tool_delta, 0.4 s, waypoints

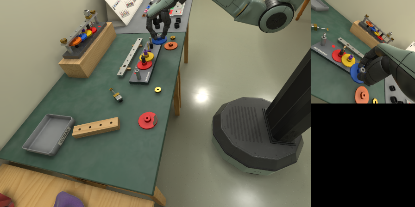R -39 375 696, -5 100 1, -98 -6 21, 14, tips 19 39 149, 31 72 151, 8 71 149, -13 52 67. Base. Camera 1310, -12 78 61, 99 15 0

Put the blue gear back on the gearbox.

R505560503500500500487t501510497i498493498m500496498r500500500 B500500500
